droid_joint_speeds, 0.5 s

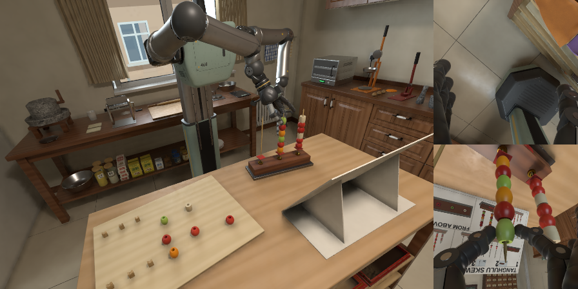R joints 106 6 -108 114 -65 -25 84, 509 75 1086, 51 20 -84, -37 93 0, 21, tips 0 -21 145, 23 87 141, 0 18 147, -23 87 140. L joints 58 93 -128 122 -12 -30 -146, 207 441 810, 17 2 -99, 49 -87 7, 126, tips 0 76 145, 23 -74 147, 0 -74 147, -23 -74 147. Torso joints 856. Base. Camera 1011 -546 1431, -75 44 -50, 55 83 -9

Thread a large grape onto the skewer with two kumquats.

[0.00, 0.00, 0.00, 0.00, 0.00, 0.00, 0.00, 0.81, 0.000, -0.013, 0.003, 0.000, 0.000, 0.000, 0.000, 0.012, 0.003, 0.000, 0.000, 0.000, 0.00, 0.00, 0.00, 0.00, 0.00, 0.00, 0.00, 0.00, 0.000, 0.000, 0.000, 0.000, 0.000, 0.000, 0.000, 0.000, 0.000, 0.000, 0.000, 0.000, 0.000, 0.000, 0.000, 0.000]
